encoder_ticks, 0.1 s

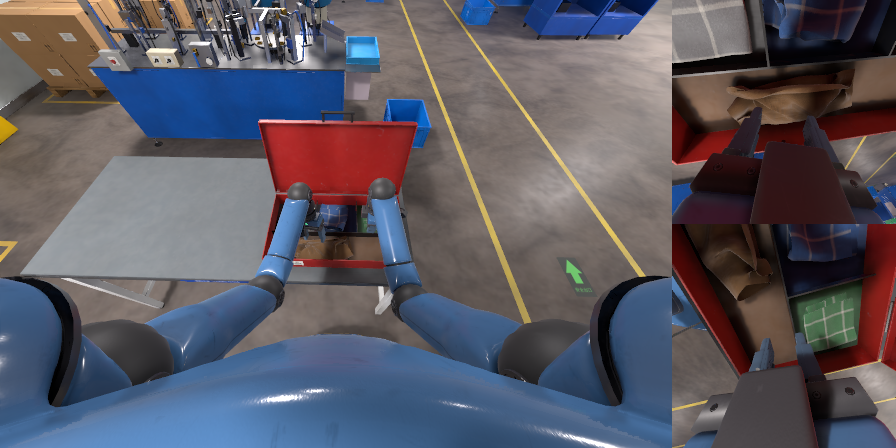R joints -10 18 92 0 -106 -75, 548 -134 940, 8 1 -100, 99 -8 8, 33. L joints -12 22 77 10 -107 -1, 522 83 897, -16 -14 -98, -25 -95 18, 61. Torso joints 759. Base. Head 0 58. Camera 99 0 1671, 53 0 -85, 0 -100 0
1934,2253,3094,2043,847,1189,33,1912,2297,2928,2163,835,2034,61,759,0,0,2048,2047,2708

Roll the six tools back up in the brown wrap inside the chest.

1947,2244,3120,2035,846,1174,29,1902,2311,2894,2185,840,2134,61,759,0,0,2048,2048,2708
